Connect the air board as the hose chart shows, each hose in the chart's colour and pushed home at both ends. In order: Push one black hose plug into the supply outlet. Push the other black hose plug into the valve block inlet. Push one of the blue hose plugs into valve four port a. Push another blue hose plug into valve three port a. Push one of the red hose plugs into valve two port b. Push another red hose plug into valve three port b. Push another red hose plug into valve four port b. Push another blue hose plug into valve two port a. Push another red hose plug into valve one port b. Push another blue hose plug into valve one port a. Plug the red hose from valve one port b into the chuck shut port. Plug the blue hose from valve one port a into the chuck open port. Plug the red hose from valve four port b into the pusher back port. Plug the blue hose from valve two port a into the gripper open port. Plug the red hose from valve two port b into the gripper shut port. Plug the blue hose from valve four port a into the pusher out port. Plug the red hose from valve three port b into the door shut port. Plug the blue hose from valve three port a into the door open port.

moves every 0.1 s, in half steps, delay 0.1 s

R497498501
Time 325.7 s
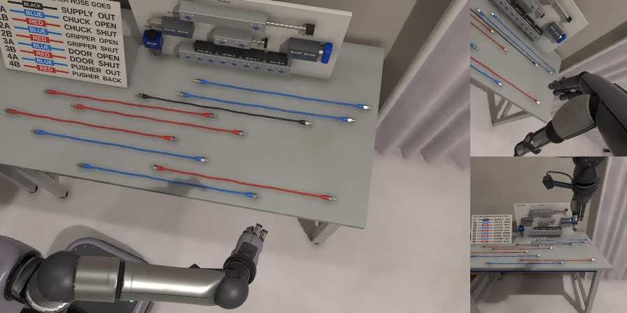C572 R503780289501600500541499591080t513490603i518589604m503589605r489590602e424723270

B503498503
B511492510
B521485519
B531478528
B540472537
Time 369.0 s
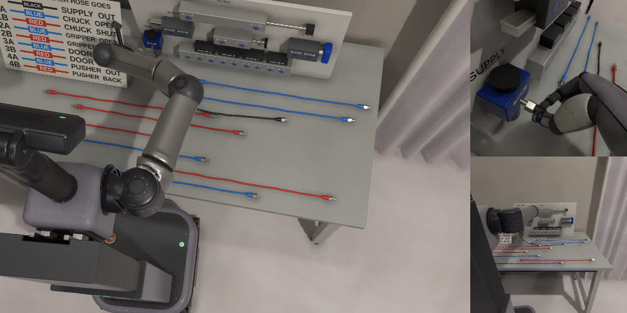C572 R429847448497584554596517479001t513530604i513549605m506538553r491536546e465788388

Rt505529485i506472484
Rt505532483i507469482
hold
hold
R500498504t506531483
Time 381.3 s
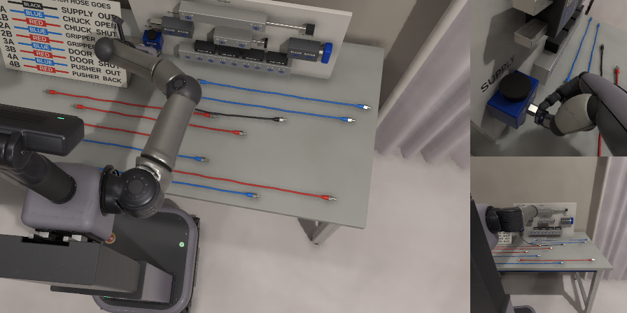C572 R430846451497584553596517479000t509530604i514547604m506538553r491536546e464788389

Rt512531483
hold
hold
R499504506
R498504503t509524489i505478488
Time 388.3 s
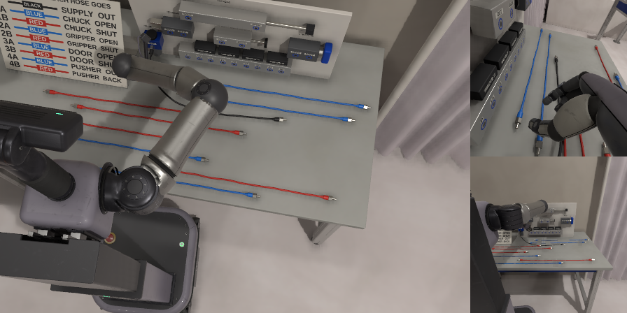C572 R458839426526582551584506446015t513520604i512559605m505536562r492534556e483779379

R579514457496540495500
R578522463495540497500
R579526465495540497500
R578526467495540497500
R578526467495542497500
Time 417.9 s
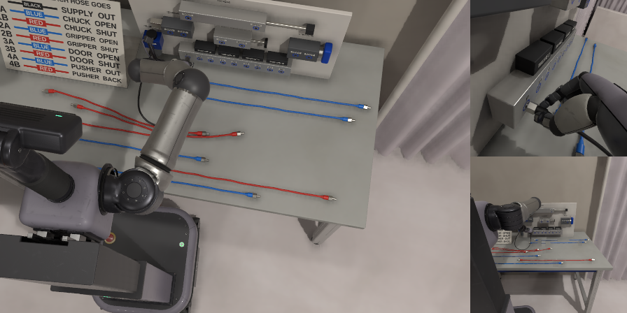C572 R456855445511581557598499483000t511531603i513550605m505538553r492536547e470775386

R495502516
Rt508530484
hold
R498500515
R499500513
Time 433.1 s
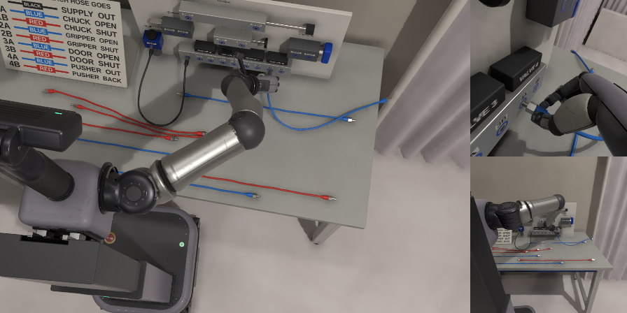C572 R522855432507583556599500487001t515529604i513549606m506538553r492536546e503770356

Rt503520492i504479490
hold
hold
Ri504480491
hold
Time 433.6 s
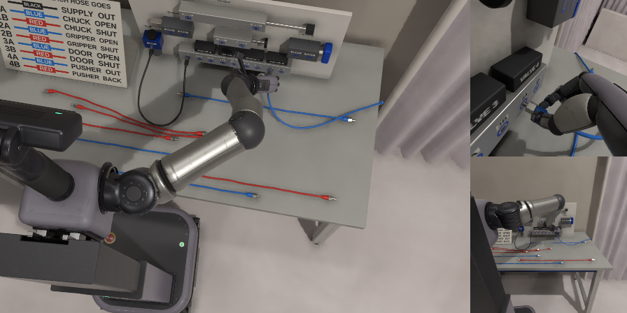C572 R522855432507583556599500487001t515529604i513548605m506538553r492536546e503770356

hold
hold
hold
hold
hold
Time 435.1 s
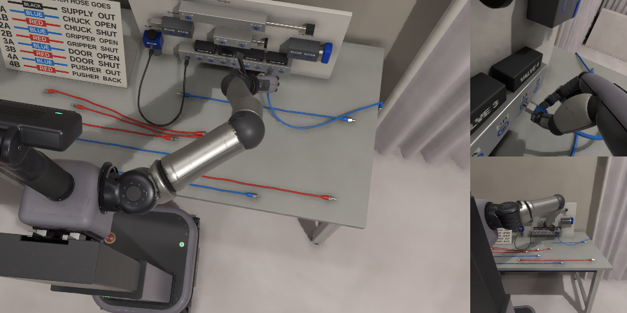C572 R522855432507583556599500487001t515529604i513548605m506538553r492536546e503770356

hold
hold
hold
hold
hold
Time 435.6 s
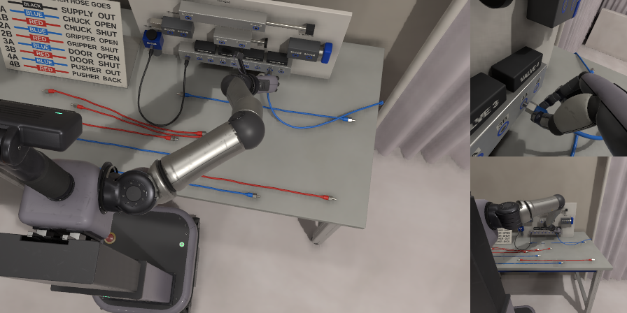C572 R522855432507583556599500487001t515529604i513548605m506538553r492536546e503770356

hold
hold
hold
hold
hold
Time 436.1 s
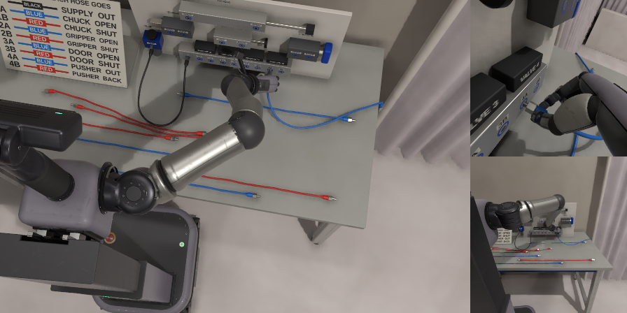C572 R522855432507583556599500487001t515529604i513548605m506538553r492536546e503770356

hold
hold
hold
hold
hold
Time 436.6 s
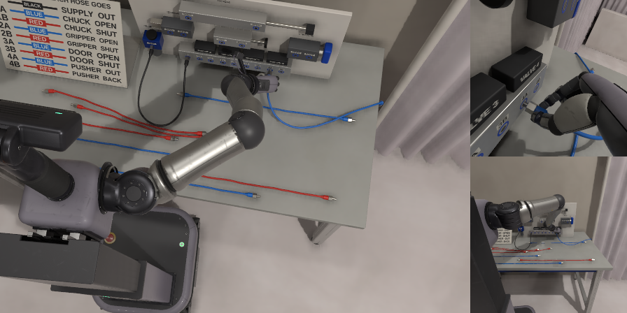C572 R522855432507583556599500487001t515529604i513548605m506538553r492536546e503770356

hold
hold
hold
hold
hold
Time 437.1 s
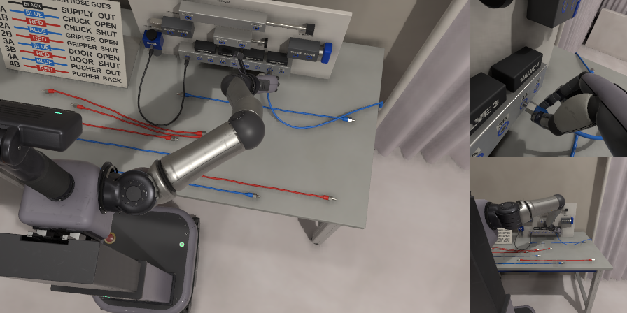C572 R522855432507583556599500487001t515529604i513548605m506538553r492536546e503770356

hold
hold
hold
hold
hold
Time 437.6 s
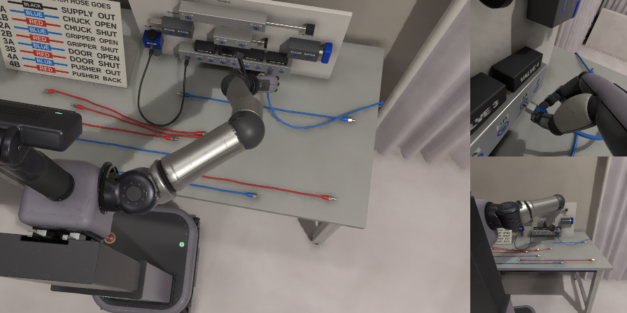C572 R522855432507583556599500487001t515529604i513548605m506538553r492536546e503770356

hold
hold
hold
hold
hold
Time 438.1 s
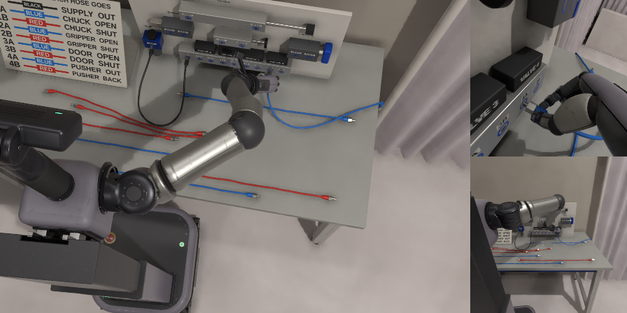C572 R522855432507583556599500487001t515529604i513548605m506538553r492536546e503770356

hold
hold
R497498505t504529486i506472485
R496496507t505531483i507470481
R498496508t505532483i507469481
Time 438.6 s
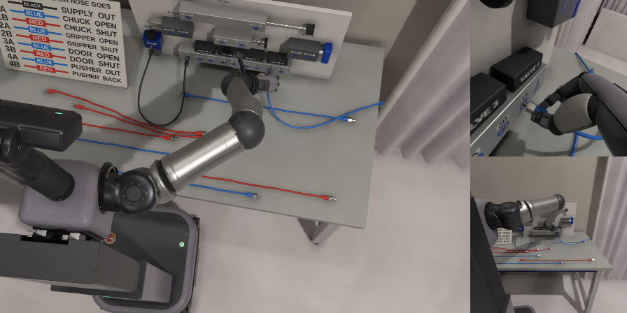C572 R522855433507583556599500487001t515530604i513548605m506538553r492536546e503770357

R499494509
R501496510i507468481
R503498511
R502502513500500500500
R499502513
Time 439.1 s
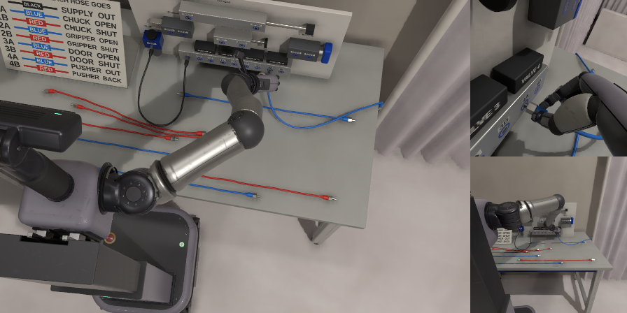C572 R522855433507583555599500487000t514530604i513548605m506538553r492536546e502770357

R496502514
hold
R498498515
R497496517
R499496518
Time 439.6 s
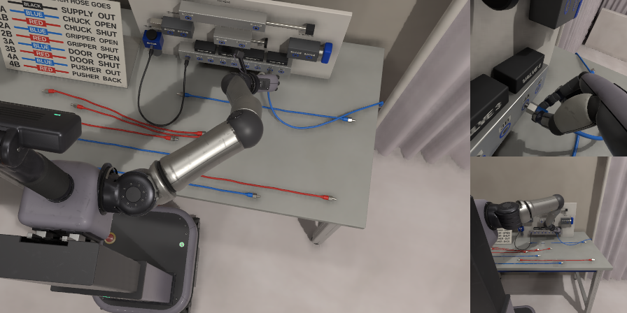C572 R522855433507583555599500487000t514530604i513548605m506538553r492536546e502770358

R501498517
R501500517
R501508514t502528484
hold
R501510517
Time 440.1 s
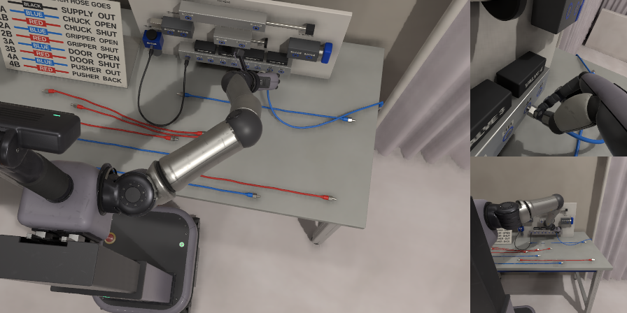C572 R522854434508583555599500487000t514534603i514544604m506538553r492536546e502770358

hold
R501508517
hold
hold
R500510516
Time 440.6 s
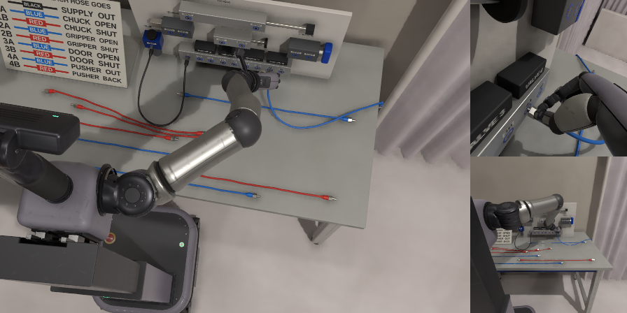C572 R523854435508583556599500487000t513533603i514543604m506538553r492536546e501770358

hold
hold
hold
hold
hold
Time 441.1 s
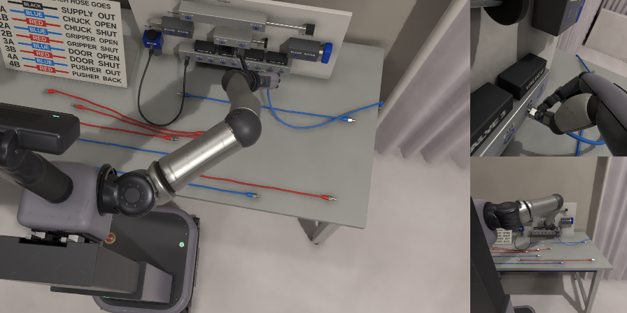C572 R523854435508583556599500486000t513533603i514543604m506538553r492536546e501770359

hold
hold
hold
hold
hold
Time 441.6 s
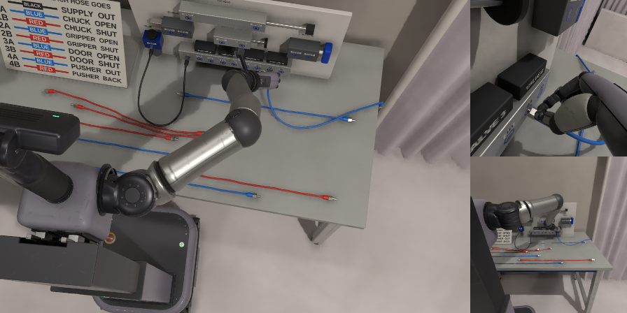C572 R523854435508583556599500486000t512533603i514543604m506538553r492536546e501770359

hold
hold
hold
hold
hold
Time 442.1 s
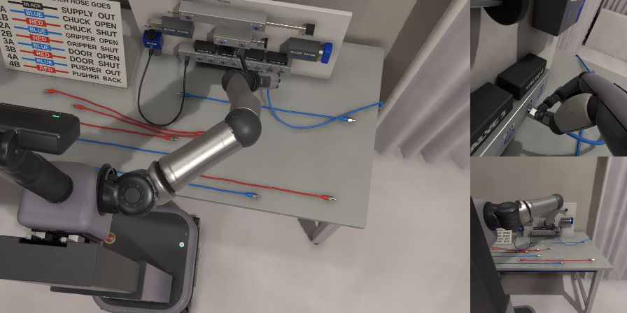C572 R523854435508583556599500486000t512533603i514543604m506538553r492536546e501770359

hold
hold
hold
hold
hold
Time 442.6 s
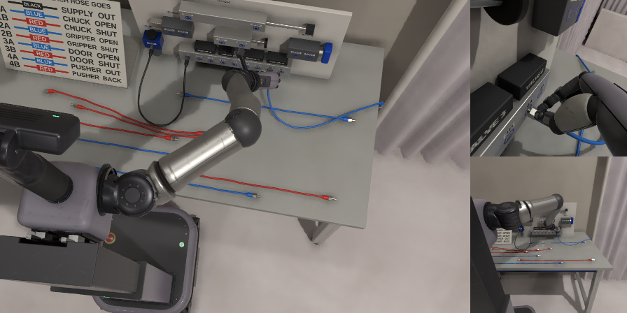C572 R523854435508583556599500486000t512533603i514543604m506538553r492536546e501770359

hold
hold
hold
hold
hold
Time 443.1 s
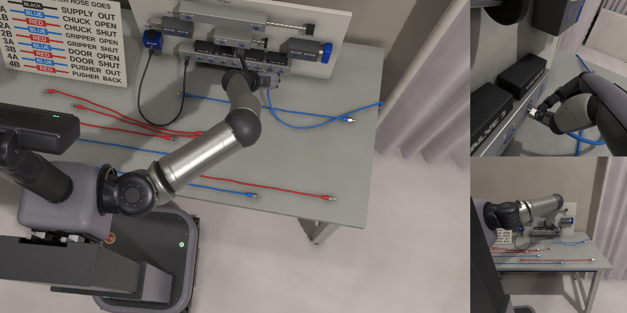C572 R523854435508583556599500486000t512533603i514543604m506538553r492536546e501770359

hold
hold
hold
hold
R499510513
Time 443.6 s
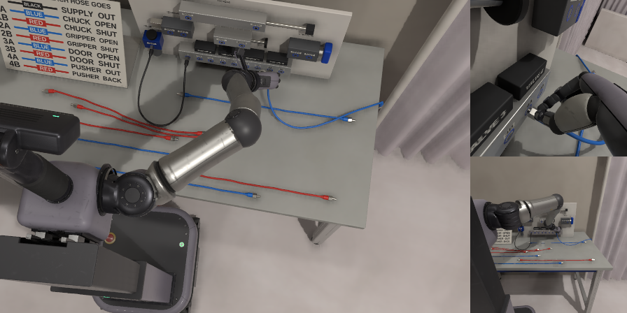C572 R523854435508583556599500486000t512533603i514543604m506538553r492536546e501770359

R498508508
R497504505
R496504502
hold
hold
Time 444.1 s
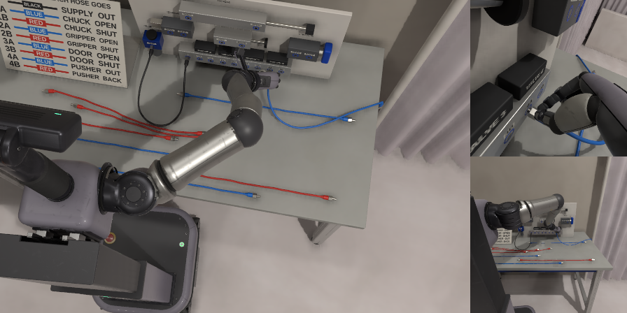C572 R523854435508583556599500487000t513534603i514543604m506538553r492536546e502769358

hold
Rt504526486i506474484
Rt502519491i504480489r500500501
Rt502514494i503484492m500500501
R499508502t502511496i502488494m500500502r500500502
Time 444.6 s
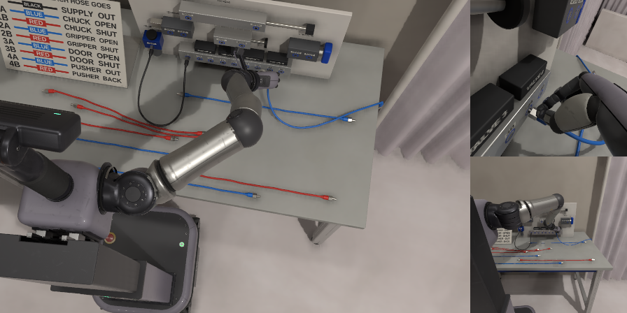C572 R522853435508583556599500487000t512536602i515541604m506538553r492536547e502769358

R498508499t501500500i500501499m500499505r500499504
R497512493501502498500t500489501i498512501m500500505r500500506
R493518484504508498500t500487502i498515502m500500505r500499505
R491518483505508499500i497517502m500500505r500499504
Rt500494501m500499503r500499503
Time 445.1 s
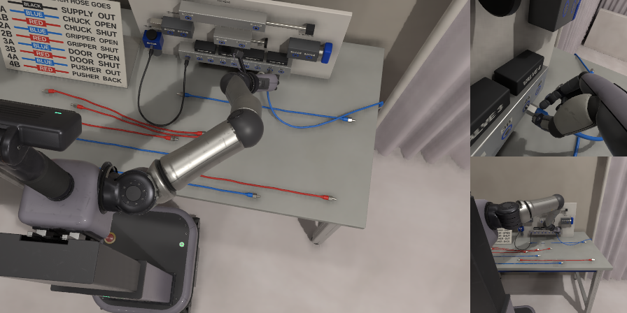C572 R522856433510582557599499484009t513524604i514555605m506537560r492534554e502770357

Ri499503500m500499502
Ri500499500
Ri500498500
hold
Ri500499500
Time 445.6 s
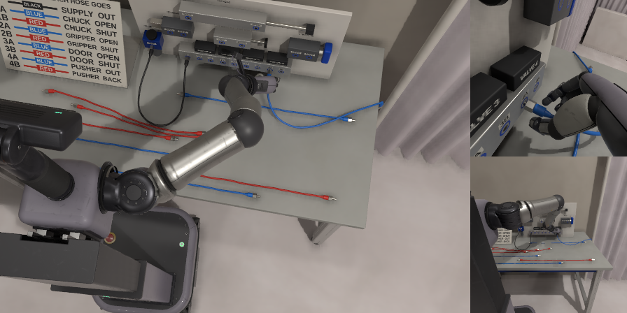C572 R521856433510581558599500483012t513522605i513557605m506536562r492534556e502771357

Rt500502500
Rt500505500i500496500
Rt500505500
R499500502t500505500i500496500
Rt500505500i501496500
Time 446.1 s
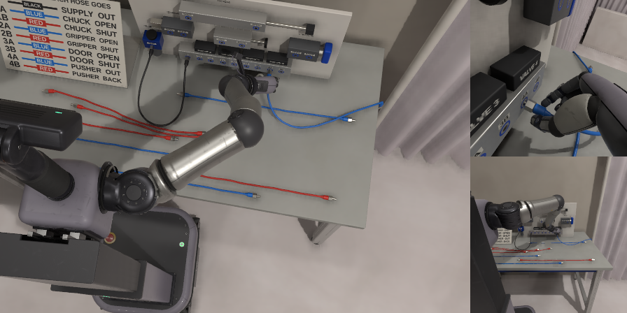C572 R521856433510581558599500483005t513527605i513554605m506536562r492534556e502771357

Rt500505500i501496500
R498498499t500500499i501495500
Rt501509497i501492497r500500499
Rt502522491i503480491m500500498r500500497
Rt504533483i506471483m500500497
Rt504533482i506471483
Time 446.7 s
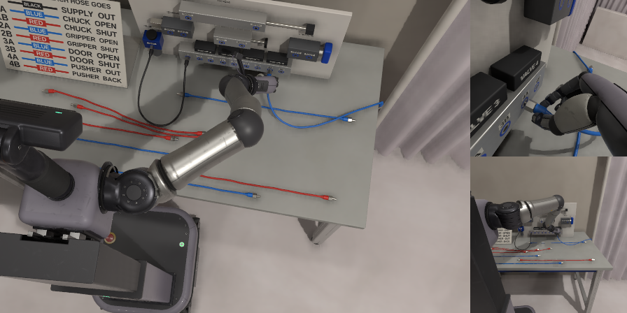C572 R521856433510581558599500483001t513530604i513550605m506536561r492534554e502771358

Rm500500497r500500498
Ri506470483r500500498
Rm500500497r500500498
Rr500500498
hold
Rt505531483m500500497r500500498
